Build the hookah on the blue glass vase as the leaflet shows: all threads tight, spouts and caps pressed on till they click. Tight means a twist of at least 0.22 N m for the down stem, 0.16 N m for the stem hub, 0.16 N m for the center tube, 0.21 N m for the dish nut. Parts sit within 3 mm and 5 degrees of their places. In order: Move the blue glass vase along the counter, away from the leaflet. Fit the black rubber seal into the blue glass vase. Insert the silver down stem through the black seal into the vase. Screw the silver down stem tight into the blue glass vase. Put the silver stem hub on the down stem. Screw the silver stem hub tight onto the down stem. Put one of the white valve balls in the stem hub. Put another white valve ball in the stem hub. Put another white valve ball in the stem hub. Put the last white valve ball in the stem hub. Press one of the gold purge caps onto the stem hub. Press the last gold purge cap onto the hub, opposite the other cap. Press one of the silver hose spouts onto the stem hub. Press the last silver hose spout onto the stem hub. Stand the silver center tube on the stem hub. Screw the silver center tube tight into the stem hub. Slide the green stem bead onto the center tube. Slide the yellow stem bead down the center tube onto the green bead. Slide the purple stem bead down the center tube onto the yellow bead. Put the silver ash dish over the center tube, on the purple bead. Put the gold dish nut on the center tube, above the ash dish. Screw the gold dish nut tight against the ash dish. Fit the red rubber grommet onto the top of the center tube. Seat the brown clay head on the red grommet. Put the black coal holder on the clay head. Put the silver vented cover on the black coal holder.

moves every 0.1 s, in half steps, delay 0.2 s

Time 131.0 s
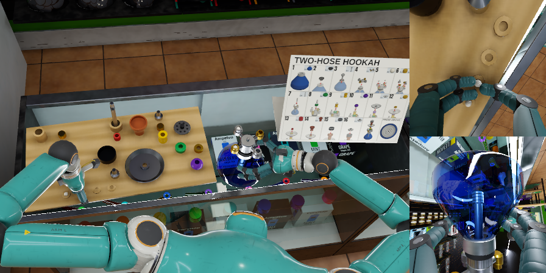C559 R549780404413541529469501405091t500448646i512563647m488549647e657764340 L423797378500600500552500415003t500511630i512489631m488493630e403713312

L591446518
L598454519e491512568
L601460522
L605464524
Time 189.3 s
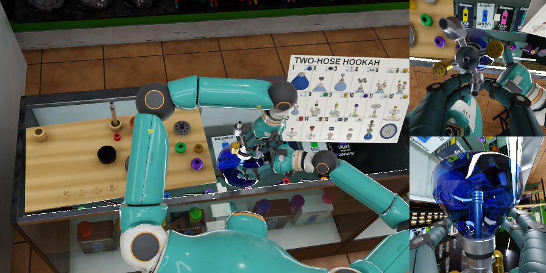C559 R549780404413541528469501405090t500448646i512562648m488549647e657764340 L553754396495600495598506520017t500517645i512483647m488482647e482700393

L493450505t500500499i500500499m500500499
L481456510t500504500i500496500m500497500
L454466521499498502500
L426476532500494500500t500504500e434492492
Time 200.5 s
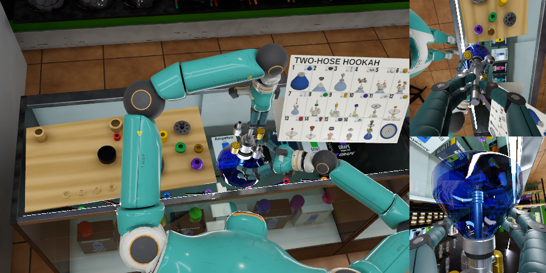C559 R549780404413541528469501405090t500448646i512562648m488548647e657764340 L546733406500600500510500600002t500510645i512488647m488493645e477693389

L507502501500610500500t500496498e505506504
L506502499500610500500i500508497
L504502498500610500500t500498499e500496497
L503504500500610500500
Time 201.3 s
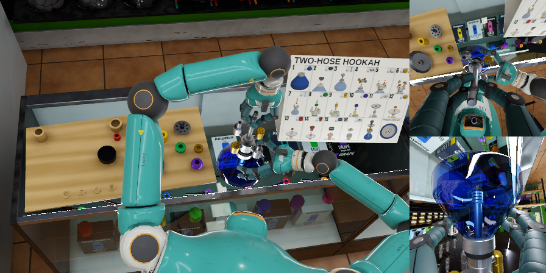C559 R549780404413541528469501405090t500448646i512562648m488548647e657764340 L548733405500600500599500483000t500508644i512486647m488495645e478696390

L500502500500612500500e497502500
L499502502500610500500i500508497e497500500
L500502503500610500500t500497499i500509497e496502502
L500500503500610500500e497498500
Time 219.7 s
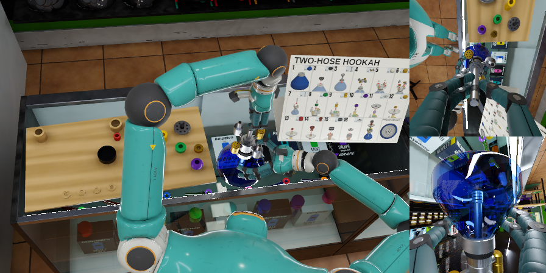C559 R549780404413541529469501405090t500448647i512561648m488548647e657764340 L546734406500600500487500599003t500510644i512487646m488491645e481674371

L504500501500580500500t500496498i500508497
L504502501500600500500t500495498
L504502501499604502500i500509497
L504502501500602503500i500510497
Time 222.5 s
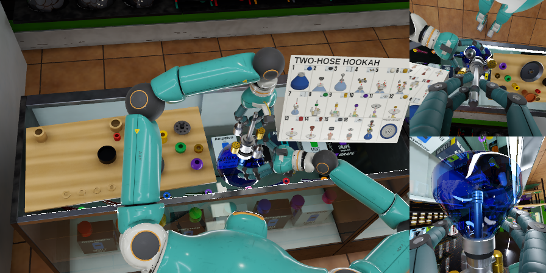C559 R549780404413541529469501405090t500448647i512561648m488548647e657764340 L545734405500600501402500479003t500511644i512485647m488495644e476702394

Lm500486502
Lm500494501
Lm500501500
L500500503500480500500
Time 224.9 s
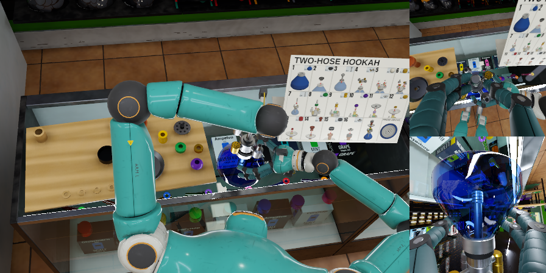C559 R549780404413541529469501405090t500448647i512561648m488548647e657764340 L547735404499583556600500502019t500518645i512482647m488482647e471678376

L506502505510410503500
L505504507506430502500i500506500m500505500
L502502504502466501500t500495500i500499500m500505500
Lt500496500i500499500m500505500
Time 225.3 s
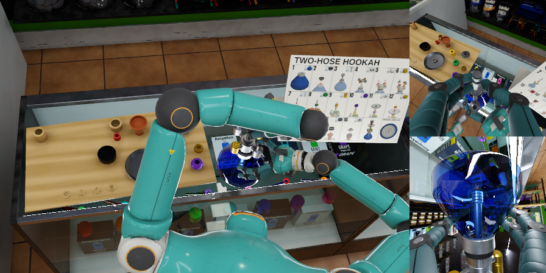C559 R549780404413541529469501405090t500448647i512561648m488548647e657764340 L547735404460577550578500563011t500514645i512486646m488486647e496675369

Lt500495500m500505500
Lt500496498i500505498m500503498
Lt500487494i500512496m500509496
L499502502500516500500t500480489i500518493m500515492
L496500499500546500500t500478488i500518493m500517492
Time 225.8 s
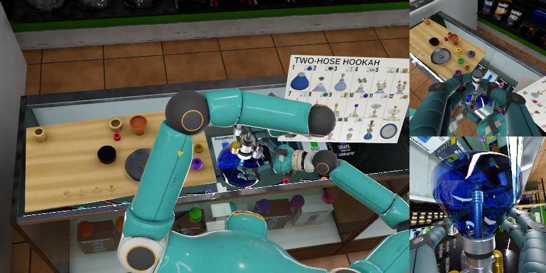C559 R549780404413541529469501405090t500448647i512561648m488548647e657764340 L548735404456576547572499569007t500512646i512486647m488489647e501676369

L494500498500568500500t500484491i500513495m500512494
L494500498500576500500t500485493i500511496m500511495e412488505
L494500501500576500500t500483491i500513494m500513494
L493500502500576500500t500482490i500516493m500514494
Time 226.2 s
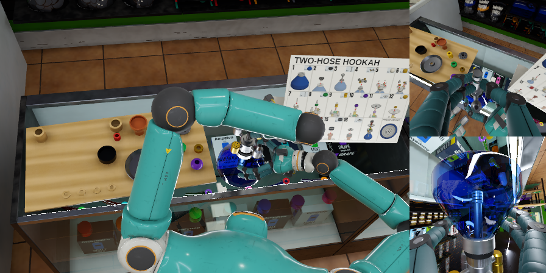C559 R549780404413541529469501405090t500448647i512561648m488548647e657764340 L547735404471576558589500545005t500511645i512488646m488490646e491674370

L493500505500576500500t500480489i500519492m500515493
L494500508502576501500t500482490i500521491
L494500511500576500500m500513494e396542515
L494500511500576500500t500485492i500523490m500508496e400546508
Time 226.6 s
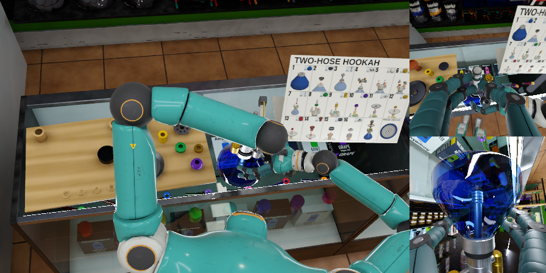C559 R549780404414541529469501405090t500448647i512561648m488548647e657764340 L546735403506576564600500490002t500508644i512486647m488492645e470676373

L495500512500576500500
L495500512500576500500
R498518499 L495500512500576500500
L495500512500576500500
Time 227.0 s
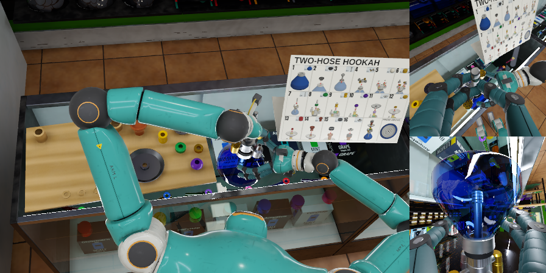C559 R549780404414541529469501405090t500448647i512561648m488548647e657764340 L546735403539576551579500439000t500507643i512485647m488499642e449686376

L497500513500576500500t500484492i500525489
L497500513500576500500
L500500513500576500500e504546532
L500500513500576500500e522542539
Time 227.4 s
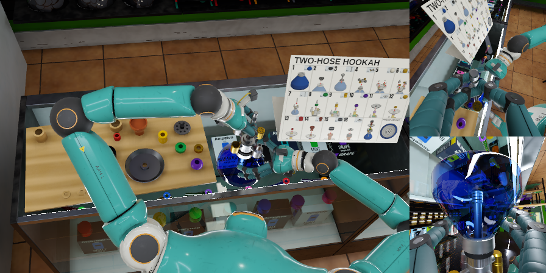C559 R549780404414541529469501405090t500448647i512561648m488548647e657764340 L545735403560577522534501406000t500507643i512485647m488501641e437699379

L501500511500560500500e526532535
L501498508498530499500t500482490i500520491m500503499e516516518
hold
hold
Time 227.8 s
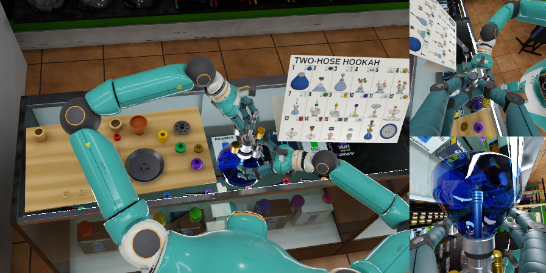C559 R549780404414541529469501405090t500448647i512561648m488548647e657764340 L545735404563577490483501401000t500507644i512487647m488504640e440707386

Lt500486493i500516494
Lt500495498i500506498m500501500
Lt500501500i500499500m500499500
Lt500502500i500498500m500498500
Lt500503499i500497499m500496500
Lt500504499i500496499m500494500
Lt500508501i500494499m500485504
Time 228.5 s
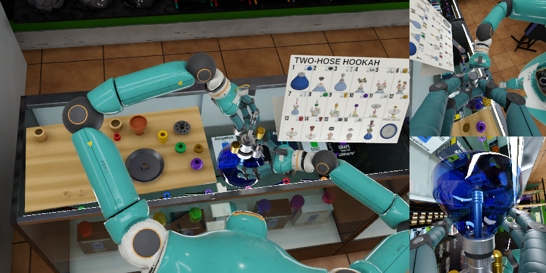C559 R549780404414541529469501405090t500448647i512561648m488548647e657764340 L545735404563577487479501402000t500509644i512484648m488503640e440708386

Lt500508502m500478507
Lt500507502i500499500m500474509
Lm500470509
L505498509i500502500m500467509
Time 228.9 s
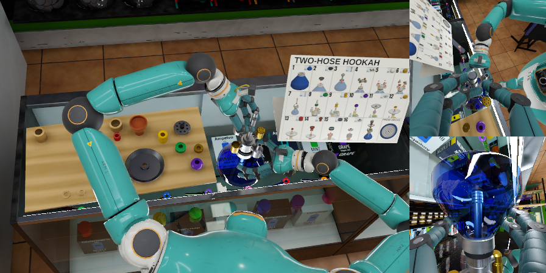C559 R549780404414541529469501405090t500448647i512561648m488548647e657764340 L544734404563577487479500402010t500517645i512479647m488499639e440708386

L508480506m500469507
L506460502t500501500m500481504
L500450500m500505500
L497452500t500507500i500494500m500507498
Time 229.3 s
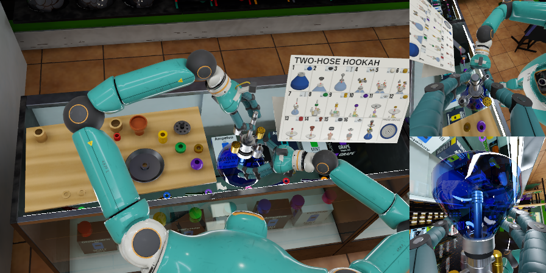C559 R549780404413541529469501405090t500448647i512561648m488548647e657764340 L545731405563576487480501402028t500519645i512480647m488468648e441707386

L493464505499494502500t500515500i500486500m500499498
L486482507500484503500t500514500i500486500
L477506509501474506500t500510500
L471526510500468510500e470486473
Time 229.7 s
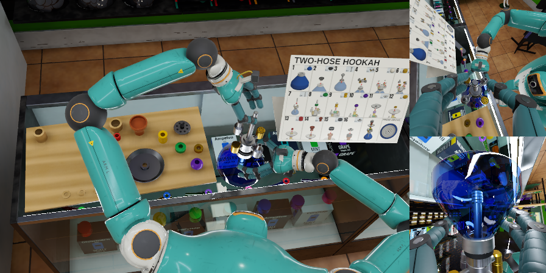C559 R549780404413541529469501405090t500448647i512561648m488548647e657764340 L544722405563577489483500401040t500529646i512473647m488470647e443704386

L468536510500464510500
L468538510500462510500
L469538513500462510500
L471536513498464509500
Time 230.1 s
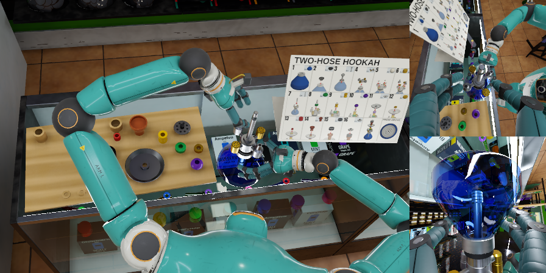C559 R549780404413541529469501405090t500448647i512561648m488548647e657764340 L538728407559581504508500400052t500535645i512466647m488466647e437701380

L475532508495464509500
L481526507495464509500
L484524507494462508500
L484524507494462508500
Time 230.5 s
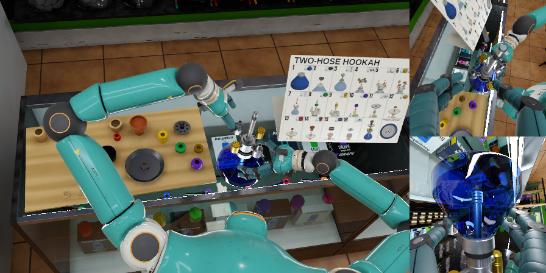C559 R549780404413541529469501405090t500448647i512561648m488548647e657764340 L532735409550585518535499406052t500535645i512466647m488466647e433700377

L484524507492464509500
L484524507492464509500e511482496
L484524507494464508500
L485524506494464508500
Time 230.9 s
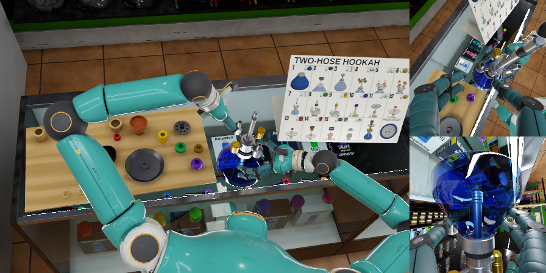C559 R549780404413541529469501405090t500448647i512561648m488548647e657764340 L528740410538589526559498420052t500535645i512466647m488466647e434698376

L484526507494462508500
L485526508494462508500
L485526508494464508500
L485524508494464508500
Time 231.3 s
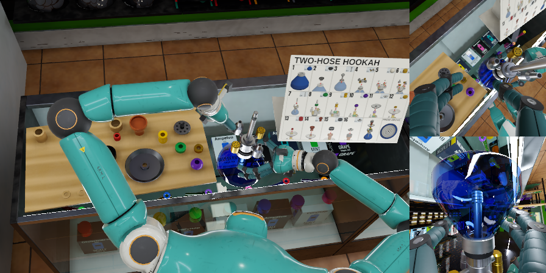C559 R549780404413541529469501405090t500448647i512561648m488548647e657764340 L524746412525592530580498439052t500535645i512466647m488466647e437696376

L482524509491464505500
L482524509490464502500
L482526509490462500500
L484526507490462500500e511500506
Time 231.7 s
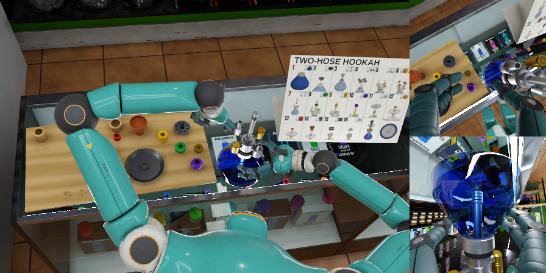C559 R549780404413541529469501405090t500448647i512561648m488548647e657764340 L520751413513595530593499463052t500535645i512466647m488466647e440695378

L482526509489464501500e510496503
L484524510489464501500
L484526510490464500500
L482528509490464500500
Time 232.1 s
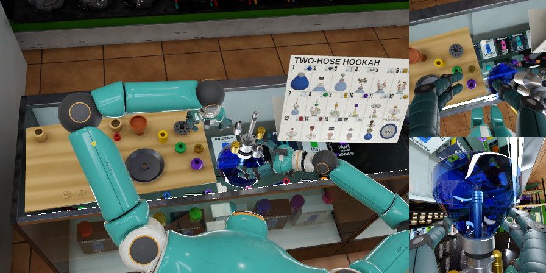C559 R549780404414541529469501405090t500448647i512561648m488547647e657764340 L516756415505597525600498491052t500535645i512466647m488466647e442695379

L482526509490464500500
L484524507490464500500
L484526507489464501500
L482528509489464501500
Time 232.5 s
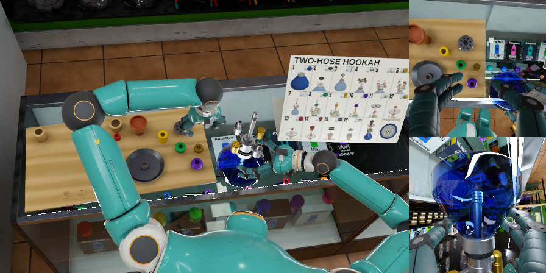C559 R549780404414541529469501405090t500448647i512561648m488548647e657764340 L513762416499598518598498518052t500535645i512466647m488466647e443696381

L476538514491462498500
L467548514493462496500
L464552515492464494500e482518500
L466554513492464494500
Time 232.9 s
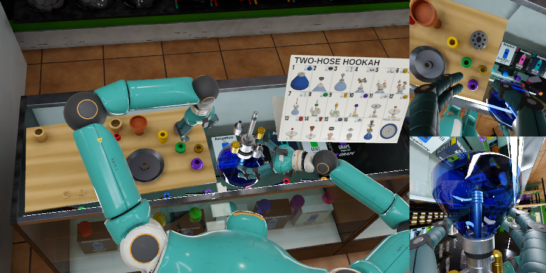C559 R549780404413541529469501405090t500448647i512561648m488548647e657764340 L508769418496599509589500545052t500535645i512466647m488466647e444698383

L467554514492464494500
L469554513492466494500
L475550511494474495500
L484542507497484497500
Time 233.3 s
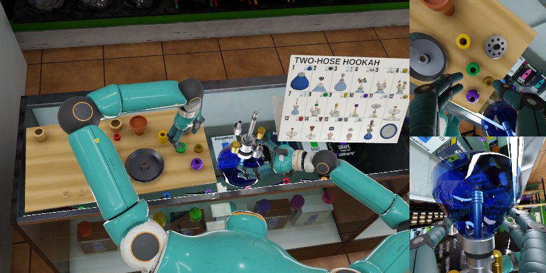C559 R549780404413541529469501405090t500448647i512561648m488548647e657764340 L501781420499600503573499568052t500535645i512466647m488466647e439703383

L492524504498492499500
L499508502
hold
hold
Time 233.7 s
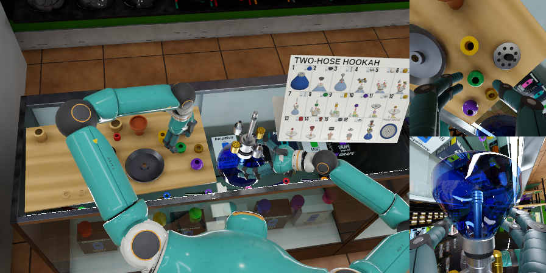C559 R549780404414541529469501405090t500448647i512561648m488548647e657764340 L498788421500600500566500575052t500535645i512466647m488466647e437707384

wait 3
L500500500
hold
L499500502
hold
hold
L501518498
L501534496t500496500i500505500m500504500
L500536497t500495500m500505500
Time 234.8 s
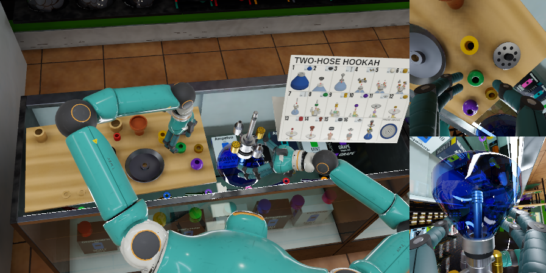C559 R549780404413541529469501405090t500448647i512561648m488548647e657764340 L498788421500600500566500575052t500535645i512466647m488466647e437707384

L500526500t500495500i500506500m500505500
L500516500t500495500i500506500m500505500
Lt500495500i500506500m500505500
Lt500495500i500506500m500505500
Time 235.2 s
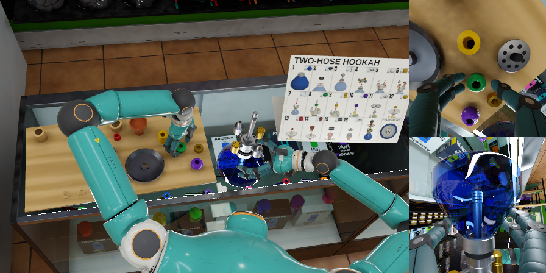C559 R549780404413541529469501405090t500448647i512561648m488548647e657764340 L498794420500600500566500575044t500531645i512470647m488470647e437710385

L500500503t500495500i500506500m500505500
Lt500495500i500506500m500505500
Lt500495500i500506500m500505500
Lt500499499i500502499m500501499
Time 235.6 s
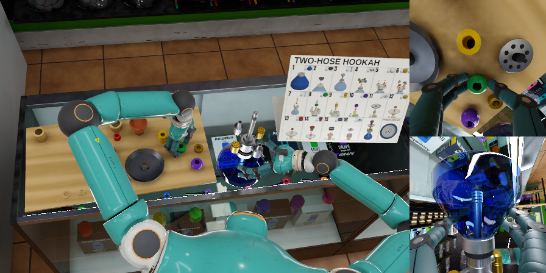C559 R549780404413541529469501405090t500448647i512561648m488548647e657764340 L498795420500600500566500575032t500526645i512477647m488475647e437710386

L500498500t500496498i500504498m500503498
L500486500t500492497i500506497m500506498
L500476503t500490497
L500482503m500506499
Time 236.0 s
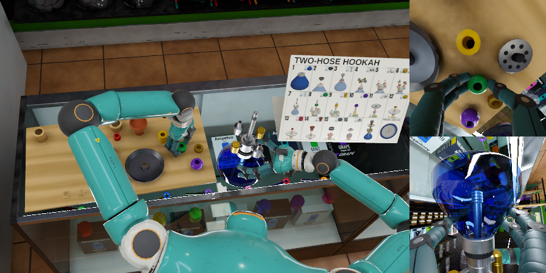C559 R549780404413541529469501405090t500448647i512561648m488548647e657764340 L498795420500600500566500575030t500525645i512479647m488477646e437710386

L499494502
Lt500492498i500506499
Lm500507498
L500496500e506490499
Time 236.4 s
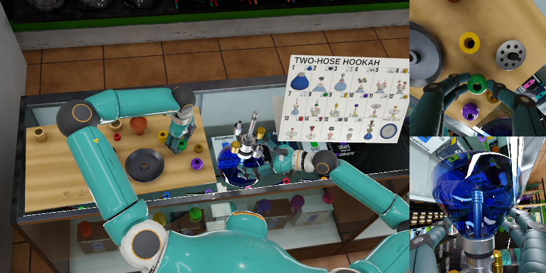C559 R549780404413541529469501405090t500448647i512561648m488548647e657764340 L498791420500600500566500575028t500523645i512479646m488477646e437709385

L503472500
L511446499
L528422495500496500500
L543410489499492502500
